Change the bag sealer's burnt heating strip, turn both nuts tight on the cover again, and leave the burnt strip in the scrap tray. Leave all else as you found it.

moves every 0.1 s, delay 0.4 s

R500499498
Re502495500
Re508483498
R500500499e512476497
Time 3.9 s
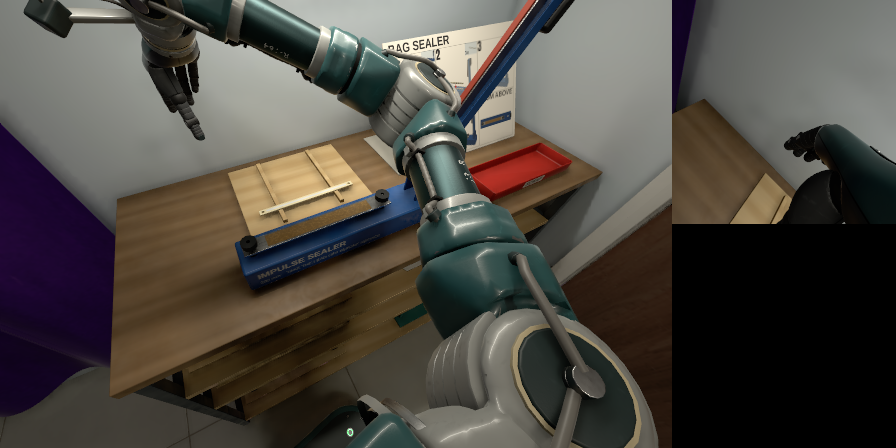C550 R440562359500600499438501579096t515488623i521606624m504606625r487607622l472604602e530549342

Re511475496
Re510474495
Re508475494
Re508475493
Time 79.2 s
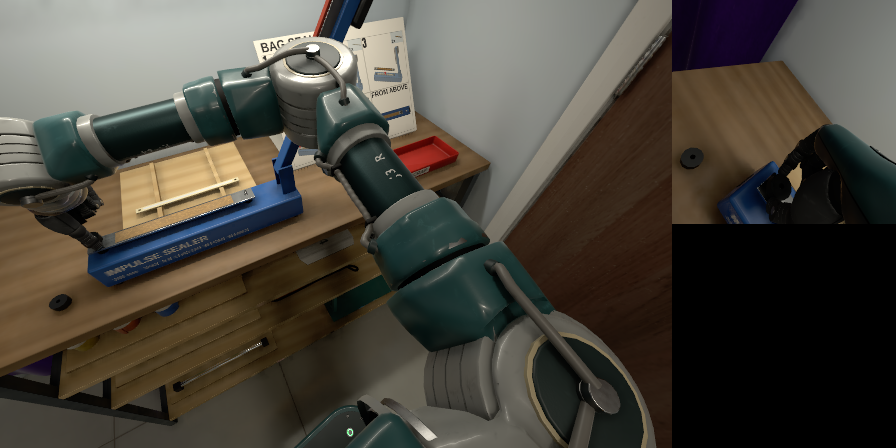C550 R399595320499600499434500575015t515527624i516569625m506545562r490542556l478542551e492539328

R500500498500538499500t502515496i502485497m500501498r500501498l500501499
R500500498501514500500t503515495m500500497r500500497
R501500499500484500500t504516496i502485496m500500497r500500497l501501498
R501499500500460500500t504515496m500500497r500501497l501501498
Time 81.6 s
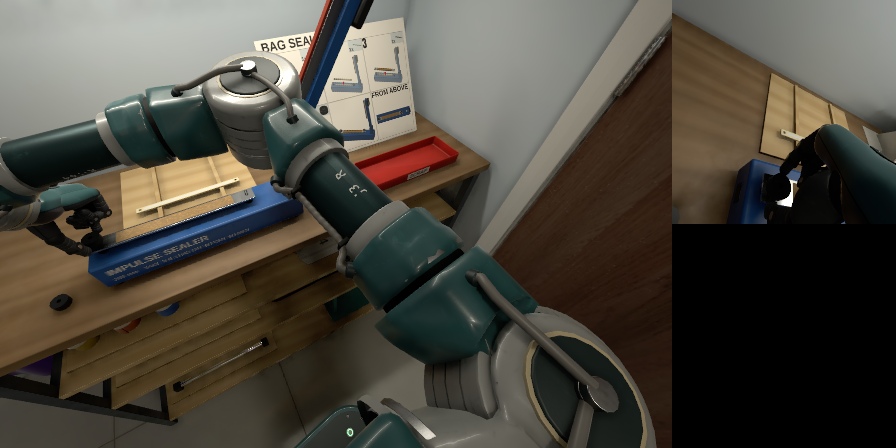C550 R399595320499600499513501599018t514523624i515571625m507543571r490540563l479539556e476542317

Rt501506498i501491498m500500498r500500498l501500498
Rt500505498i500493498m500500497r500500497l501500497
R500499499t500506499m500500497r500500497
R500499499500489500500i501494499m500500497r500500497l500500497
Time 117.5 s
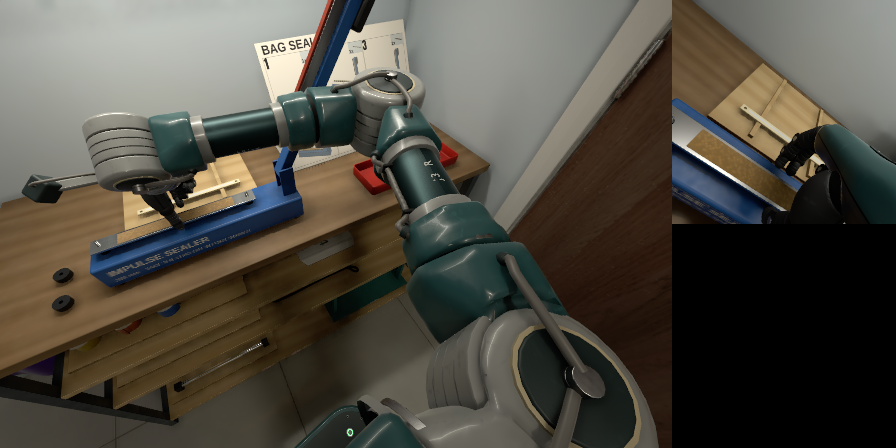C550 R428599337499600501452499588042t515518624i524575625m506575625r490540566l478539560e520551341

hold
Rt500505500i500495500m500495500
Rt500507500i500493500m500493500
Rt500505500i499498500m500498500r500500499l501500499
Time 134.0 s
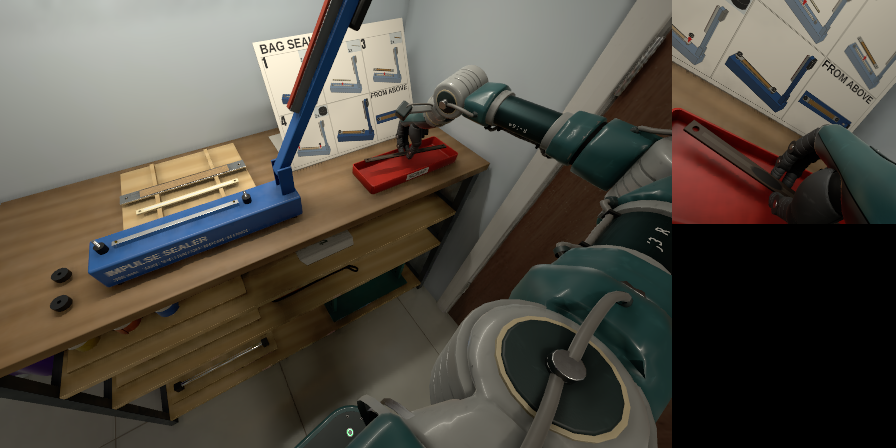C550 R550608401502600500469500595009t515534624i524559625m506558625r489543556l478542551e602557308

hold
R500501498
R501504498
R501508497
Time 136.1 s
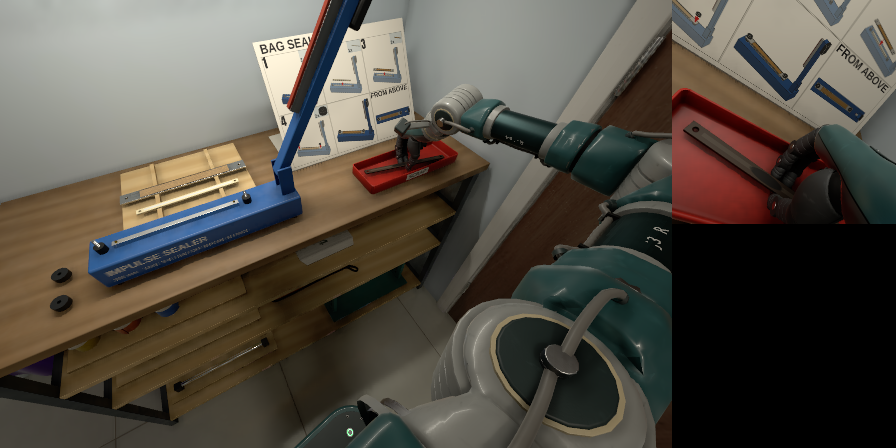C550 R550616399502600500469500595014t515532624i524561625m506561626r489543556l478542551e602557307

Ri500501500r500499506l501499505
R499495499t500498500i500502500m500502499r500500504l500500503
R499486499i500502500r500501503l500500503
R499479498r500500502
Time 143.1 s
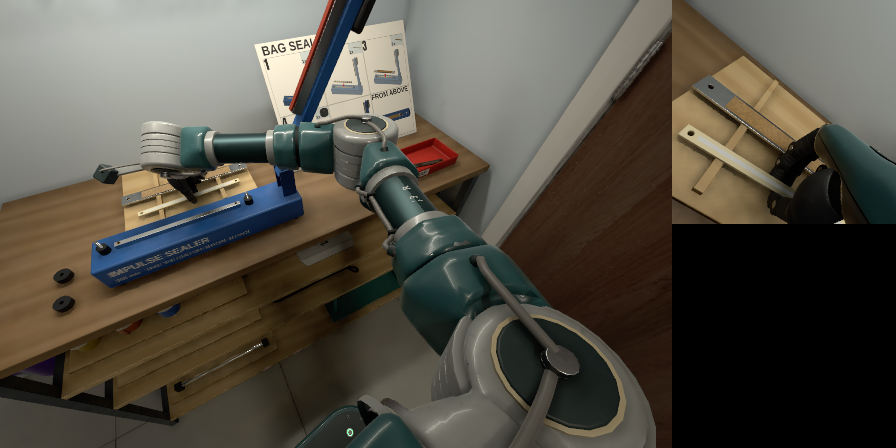C550 R418616367498600504452496588010t515534624i524559626m506560625r490540565l479539558e515566339

R500493499t502511497r500500497l500500498
R500492499
R500491499r500501497l500500498
R500490498
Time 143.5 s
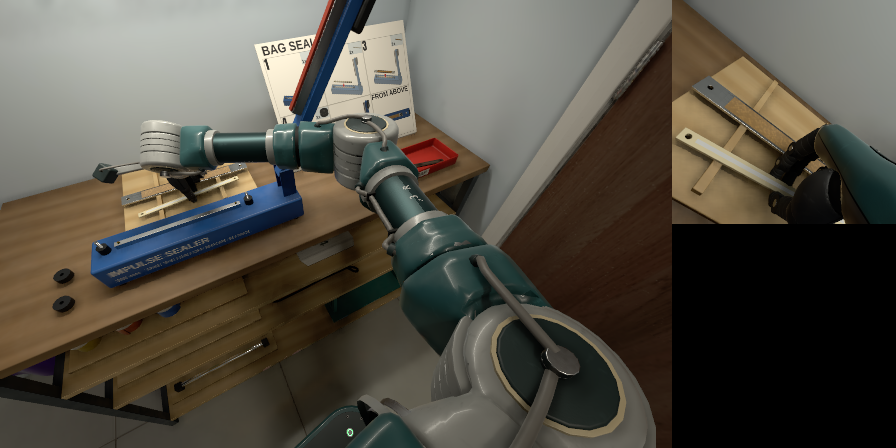C550 R418615367498600504452496588009t515535624i524558626m507560625r490540561l479540555e515565339

R500490498
R500492499r500501499l500501499
hold
hold
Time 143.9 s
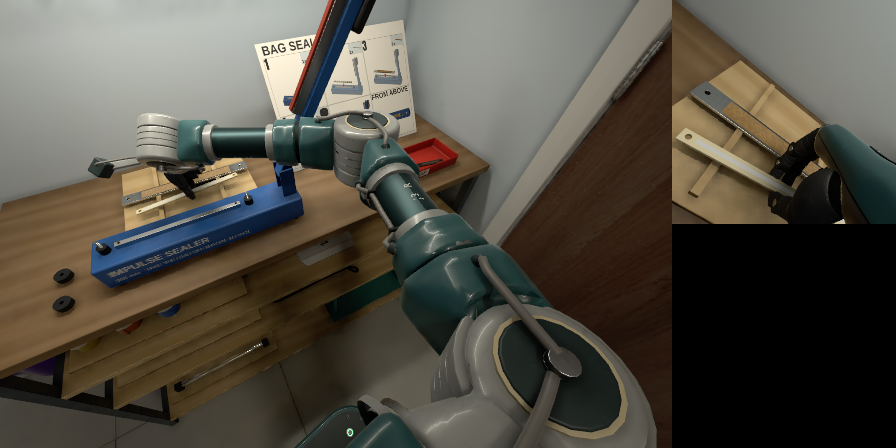C550 R418612367498600504452496588009t515534624i524558626m507560625r490540558l479540552e515564339

Rr499501499l500501499
hold
R499495495
R499487490
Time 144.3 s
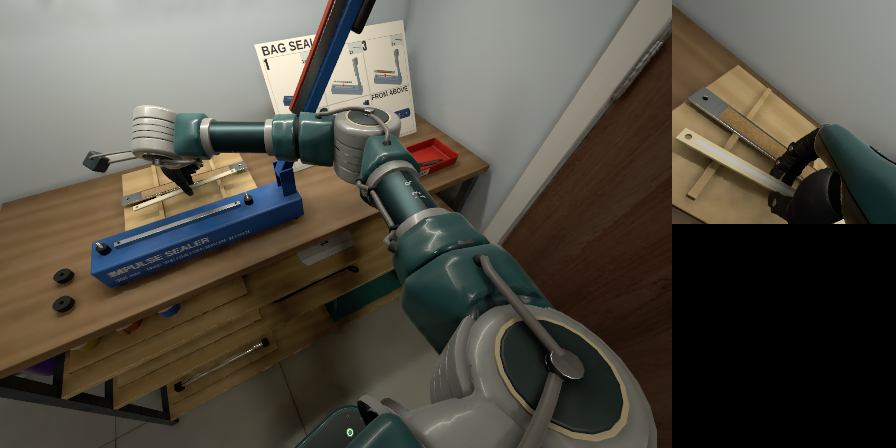C550 R418610367498600504452496588009t515534624i524558626m507560625r490542556l478541551e515563339

R498478483500501500500
R499472476500503501500
R499472470500504501500
R501477467500503501500
R503483463500503501500
R505487458500503501500
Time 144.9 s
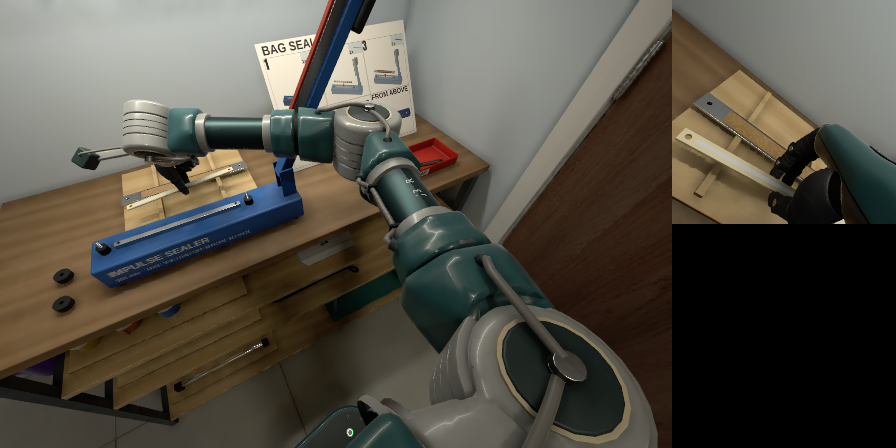C550 R418603363498600504453495588009t515534624i524558626m507560625r490542556l478542551e514559339

R507491457499502501500
R507496461499501501500
R506502471
R503507482500501500500
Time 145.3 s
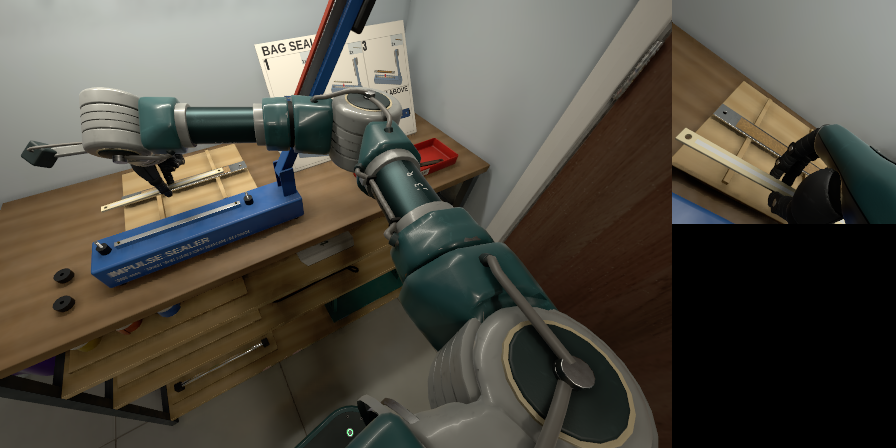C550 R418595349496600505458494590009t515534624i524558626m507560625r490542556l478542551e513556339

R501507491t503511496i498493497m499495498r500501500
R500504496
hold
hold
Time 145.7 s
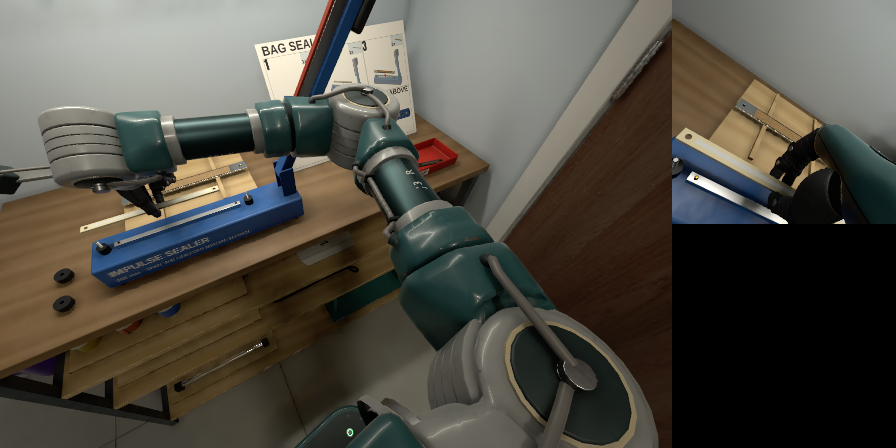C550 R421594334494600504460494591009t515534624i524558626m507560625r490542556l478542551e512556339

R500499499
R504500501500499500500
R510501504501497499500
R516504505501496498500
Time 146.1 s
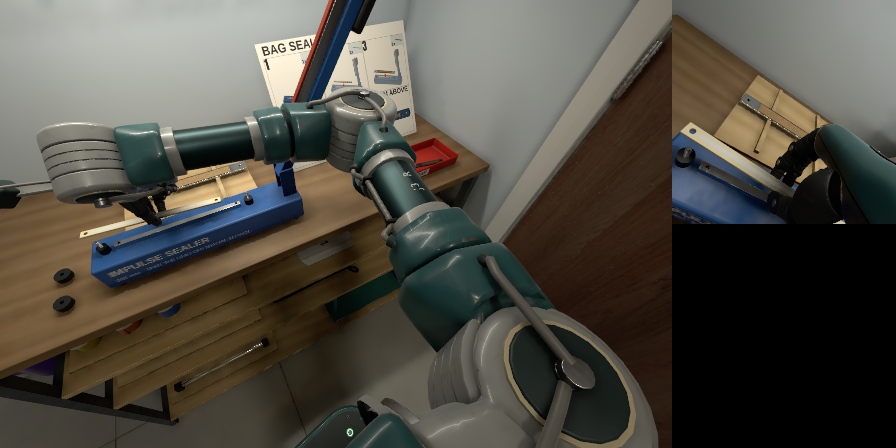C550 R421595333495600504460494591009t516534624i524558625m506559624r490543556l478541551e511556339

R517507505501495498500
R513509504501496498500
R506509502
R502507500
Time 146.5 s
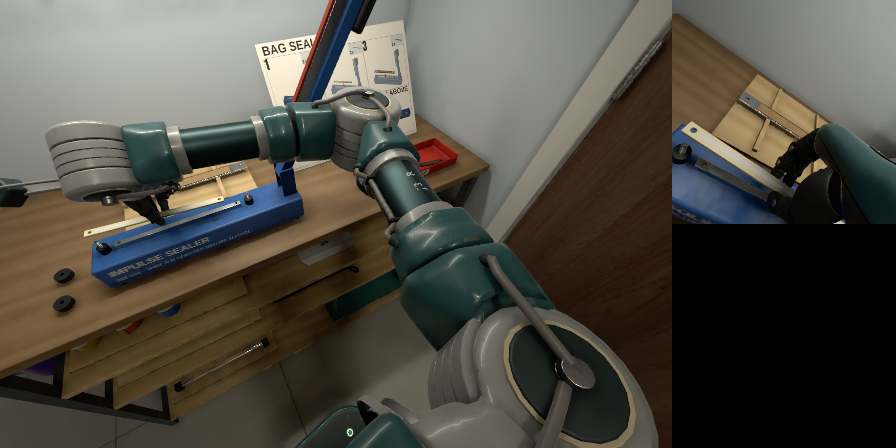C550 R424596335495600505457494590009t516534624i524558625m506559624r490543556l478541551e516557340

R500504499t501511497
hold
hold
hold
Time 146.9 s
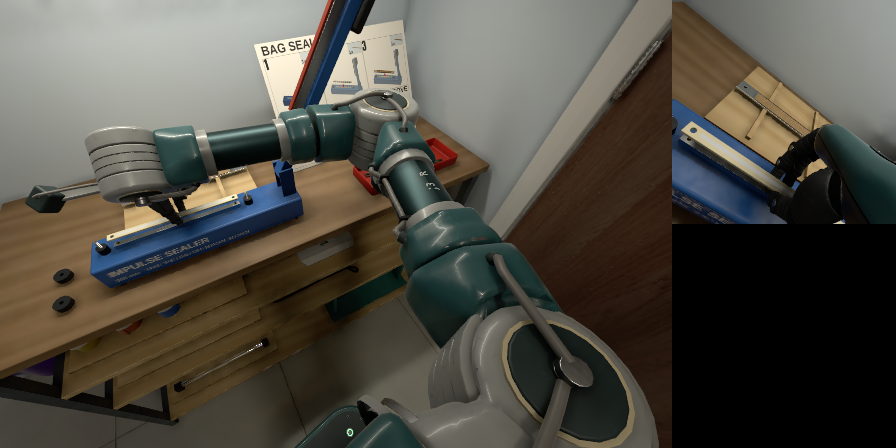C550 R428600337497600505453494588009t516534624i524558625m506559624r490543556l478541551e520558341

hold
R500501498
R499502498
R499503498500501500500
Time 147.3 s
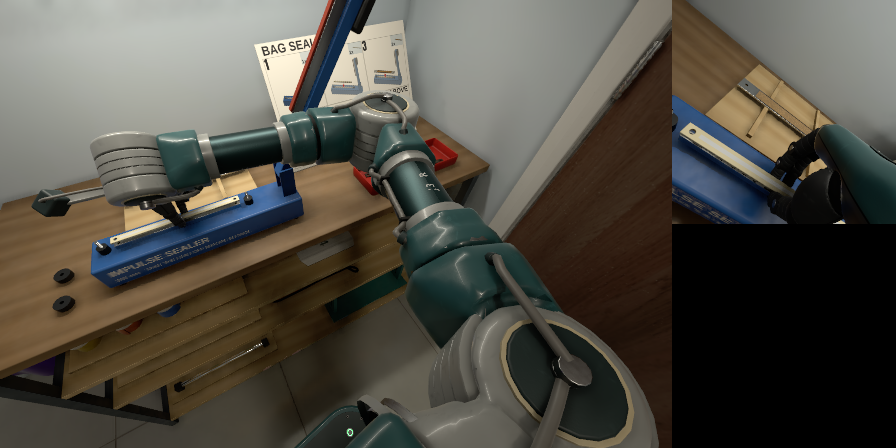C550 R429600337497600505454494588009t516534624i524558625m506559624r490543556l478541551e520558341

R500503499
R500504499
hold
hold
hold
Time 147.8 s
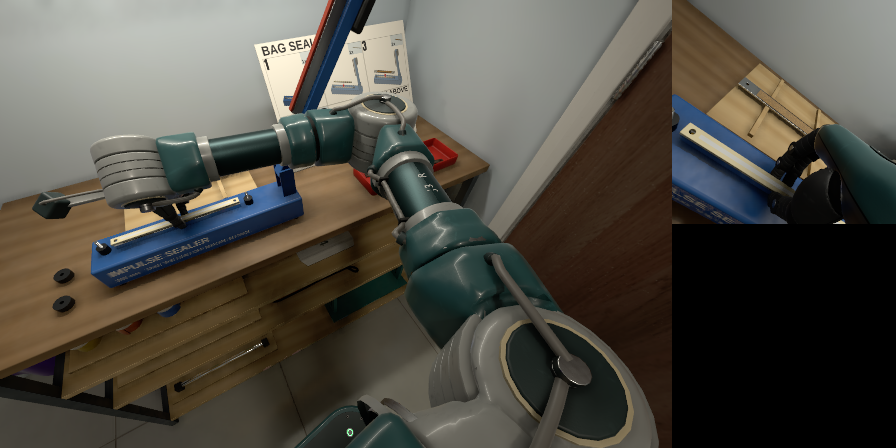C550 R428602337497600505454494589009t516534624i524558625m506559624r490543556l478541551e519559341

Rt500506498i500497499m500498499
Rt501500500i500499500m500499500
Rt500499500i500501500m500501500
Rt500499500i500502500m500502500
Rt500498500i500502500m500503500
Rt500497500i500503500m500503500
Ri500505500m500503500r500499501l500499501
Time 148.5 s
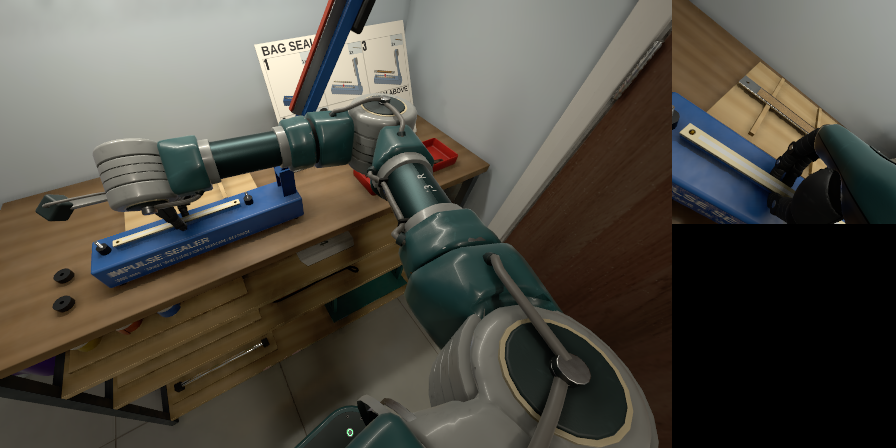C550 R428602337497600505454494589012t516532624i524559626m506560625r490543556l478541551e519559341

Rr500498504
Rt500499500m500502501l501498505
Rr500499507l501499504
R500497499
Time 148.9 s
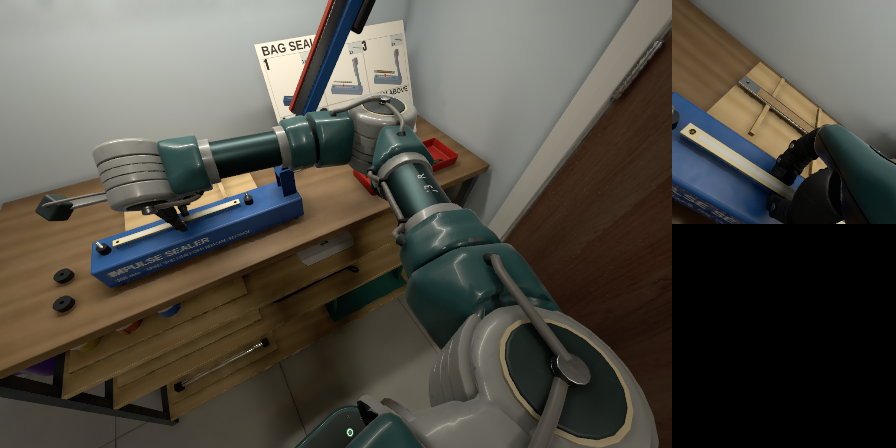C550 R428602337497600505454494589018t515529624i524563625m506563625r490542556l478541551e519559341

R500492499r500500504l500500502
R500488499r500500502
R500486499l500500502
R500489499r500500501
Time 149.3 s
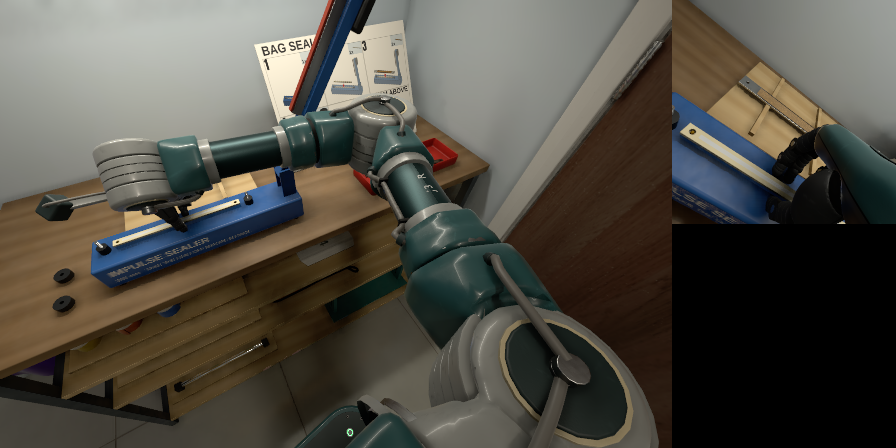C550 R428602337497600505454494589021t515529624i524565626m506565626r490540564l478540555e519559341

R500494498l501500502
hold
hold
Rl500500501
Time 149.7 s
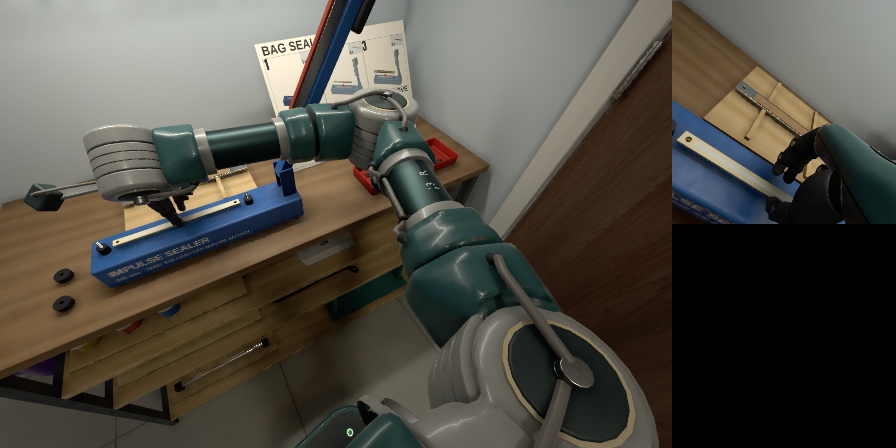C550 R428597337497600505454494589021t515529624i524565626m506565626r490540566l478539558e519557341

R498497503t500494500i500505500m500506500
R495493510500499500500t500490500i500510500m500510500
R492490518499498500500t500491500
R489492524499497500500
R487497530500496500500
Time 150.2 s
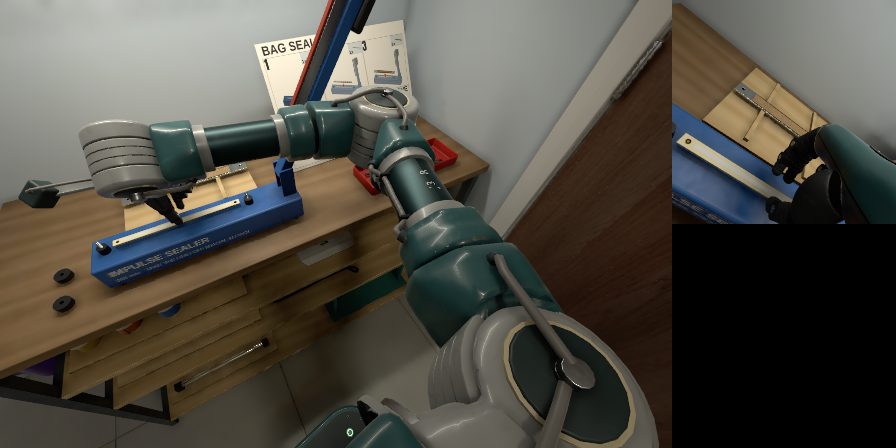C550 R428597337497600505454494589024t515527624i524567626m506567626r490540566l479539559e519556341

R486504535500495500500
R485511541499496500500
R482516547499499500500
R481518548499501500500
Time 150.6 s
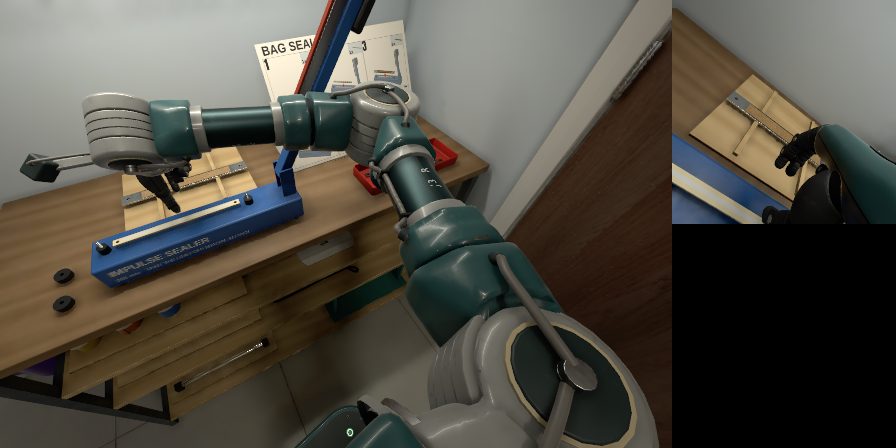C550 R424594347498600504451495587041t515519624i524575626m506575626r490540566l479539560e519555341

R482518544500503500500
R485517537500504500500
R488516528
R492515519501501500500
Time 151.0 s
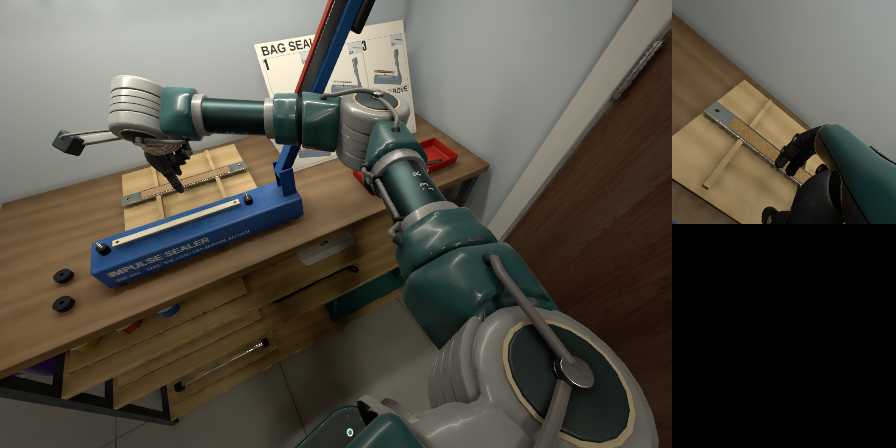C550 R417600366499600501448498585042t515518624i524575626m506575626r490540566l479539560e514558339

R496514510
R499510503
R499505499
hold
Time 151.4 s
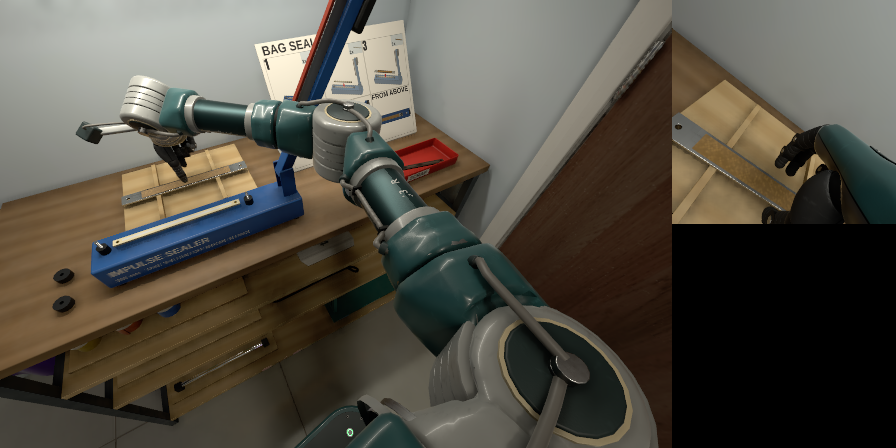C550 R412607379499600501451499587042t515518624i524575626m506575626r490540566l479539560e506561337

hold
hold
R500503499500501500500
R500507499
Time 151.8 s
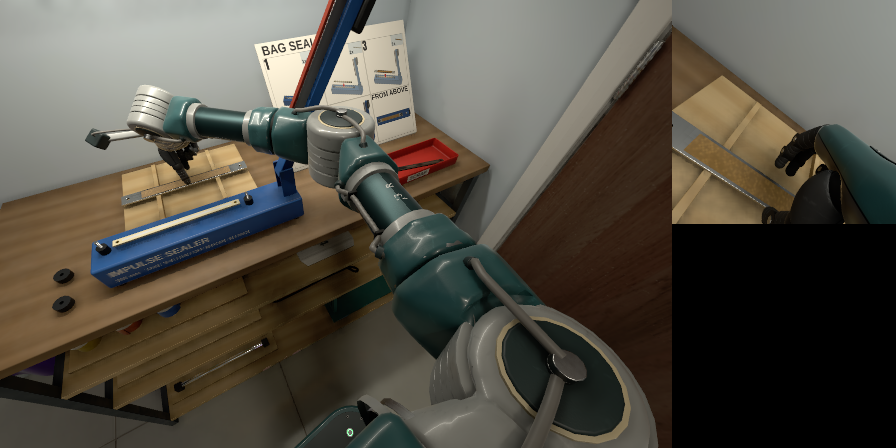C550 R411610380499600501451498587042t515518624i524575626m506575626r490540566l479539560e505562336

R500510499
R500510499
R500509499
R500507498
hold
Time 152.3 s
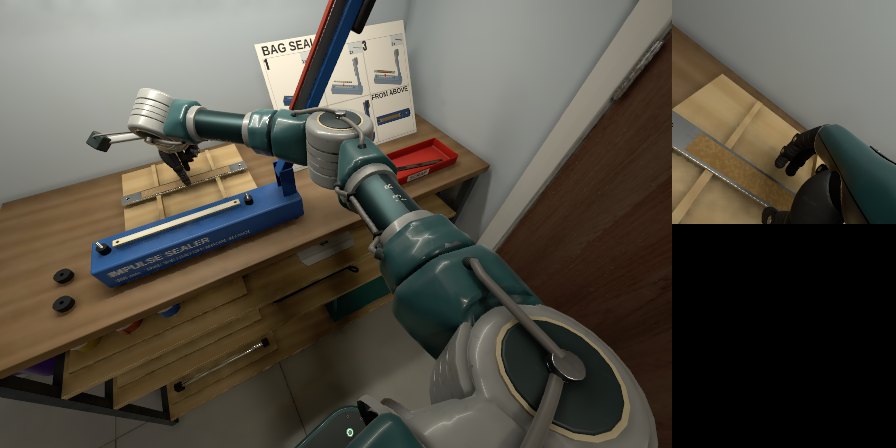C550 R411613380499600501452499588042t515518624i524575626m506575626r490540566l479539560e505563336

hold
hold
Rt500505500i500494500m500494500
hold
